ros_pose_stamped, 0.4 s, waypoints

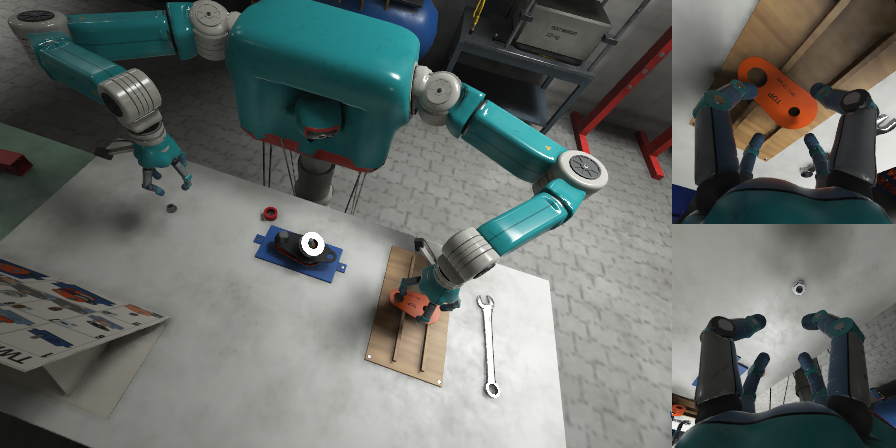R 364 -239 133, 0 1 -100, -100 7 0, 55, tips 0 -34 123, 34 0 123, 0 34 123, -34 0 123. L 410 384 64, 0 0 -100, -100 6 0, 76, tips 0 45 123, 44 0 123, 0 -45 123, -45 0 123. Base. Camera 731 187 703, -57 -6 -82, -29 95 13
right_pose: {position: {x: 0.3637, y: -0.2393, z: 0.1327}, orientation: {x: -0.683, y: 0.730, z: 0.004, w: 0.001}}
right_gripper: {position: 0.0549}
right_thumb: {thumb_x: 0.0000, thumb_y: -0.0342, thumb_z: 0.1228}
right_index: {index_x: 0.0339, index_y: 0.0000, index_z: 0.1227}
right_middle: {middle_x: 0.0000, middle_y: 0.0341, middle_z: 0.1232}
right_ring: {ring_x: -0.0343, ring_y: 0.0000, ring_z: 0.1230}
left_pose: {position: {x: 0.4100, y: 0.3839, z: 0.0637}, orientation: {x: -0.687, y: 0.726, z: 0.001, w: 0.000}}
left_gripper: {position: 0.0758}
left_thumb: {thumb_x: 0.0000, thumb_y: 0.0446, thumb_z: 0.1226}
left_index: {index_x: 0.0444, index_y: 0.0000, index_z: 0.1227}
left_middle: {middle_x: 0.0000, middle_y: -0.0446, middle_z: 0.1228}
left_ring: {ring_x: -0.0453, ring_y: 0.0000, ring_z: 0.1228}
base: {forward: 0.0000, left: 0.0000, turn_left: 0.000}

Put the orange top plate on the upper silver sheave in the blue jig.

right_pose: {position: {x: 0.3641, y: -0.2806, z: 0.0748}, orientation: {x: -0.717, y: 0.697, z: 0.000, w: 0.001}}
right_gripper: {position: 0.0546}
right_thumb: {thumb_x: 0.0000, thumb_y: -0.0337, thumb_z: 0.1228}
right_index: {index_x: 0.0340, index_y: 0.0000, index_z: 0.1226}
right_middle: {middle_x: 0.0000, middle_y: 0.0342, middle_z: 0.1231}
right_ring: {ring_x: -0.0339, ring_y: 0.0000, ring_z: 0.1229}
left_pose: {position: {x: 0.4100, y: 0.3839, z: 0.0636}, orientation: {x: -0.687, y: 0.726, z: 0.002, w: 0.000}}
left_gripper: {position: 0.0763}
left_thumb: {thumb_x: 0.0000, thumb_y: 0.0448, thumb_z: 0.1226}
left_index: {index_x: 0.0448, index_y: 0.0000, index_z: 0.1227}
left_middle: {middle_x: 0.0000, middle_y: -0.0452, middle_z: 0.1228}
